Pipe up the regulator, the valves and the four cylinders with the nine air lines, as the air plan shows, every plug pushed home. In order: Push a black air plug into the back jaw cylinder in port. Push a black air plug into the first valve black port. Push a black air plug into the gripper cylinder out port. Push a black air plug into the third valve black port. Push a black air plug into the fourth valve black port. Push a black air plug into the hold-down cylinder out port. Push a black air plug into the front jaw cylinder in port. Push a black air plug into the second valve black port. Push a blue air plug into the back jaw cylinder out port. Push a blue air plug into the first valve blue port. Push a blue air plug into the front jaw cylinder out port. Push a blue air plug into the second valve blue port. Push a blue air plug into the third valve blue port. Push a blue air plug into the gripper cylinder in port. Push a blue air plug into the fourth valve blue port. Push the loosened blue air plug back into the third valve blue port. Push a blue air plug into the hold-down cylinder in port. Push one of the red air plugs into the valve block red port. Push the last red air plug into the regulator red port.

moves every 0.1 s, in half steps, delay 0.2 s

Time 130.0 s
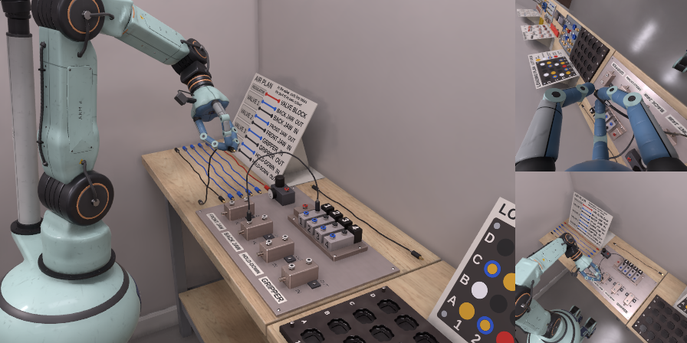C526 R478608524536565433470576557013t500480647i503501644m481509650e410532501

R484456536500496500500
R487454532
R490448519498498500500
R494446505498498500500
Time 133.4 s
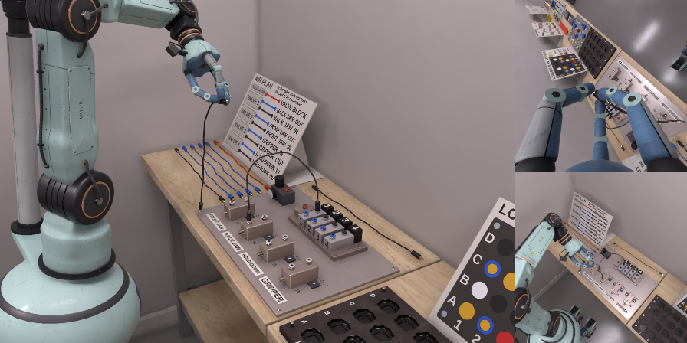C526 R476585531538564434467576556013t500480647i503501644m481509650e408532499

R508502481
R508502483
R508504485
R507502489
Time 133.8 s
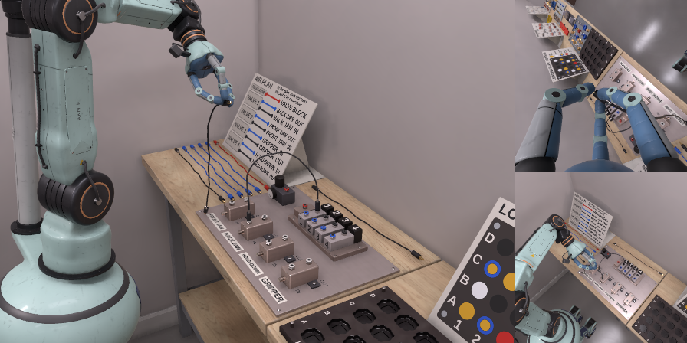C526 R478585527538564434467576556012t500480647i502501644m481509650e407532497

R503500494
R500500498
hold
hold
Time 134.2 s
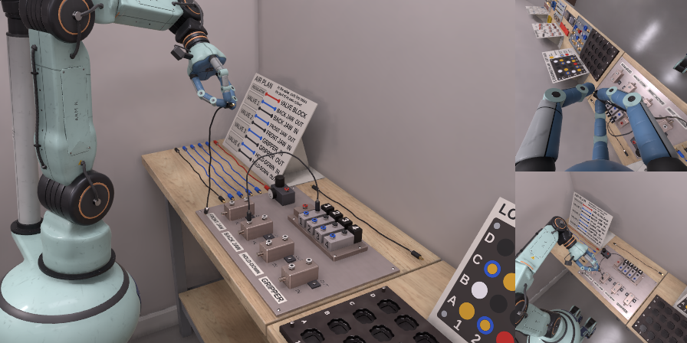C526 R479586525538564434467576556012t500480647i502501644m481509650e406532496

hold
hold
hold
hold
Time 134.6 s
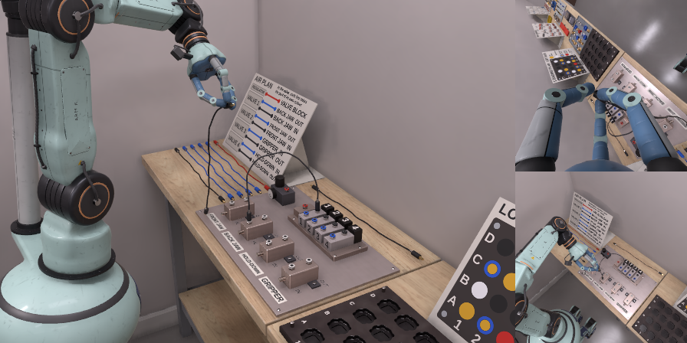C526 R479586525538564434467576556012t500480647i502501643m481509650e406532496

hold
hold
hold
hold
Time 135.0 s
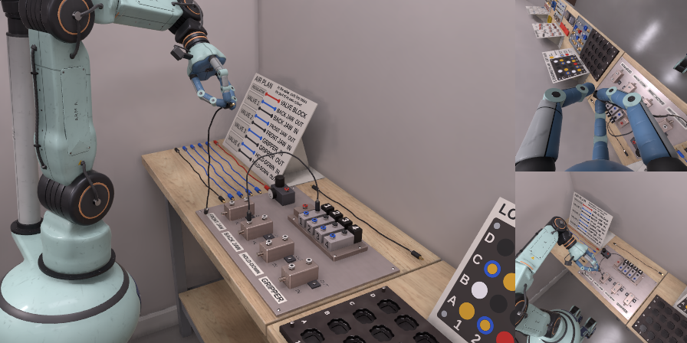C526 R479586525538564434467576556012t500480647i502501643m481509650e406532496

hold
hold
R503500494
R505502487
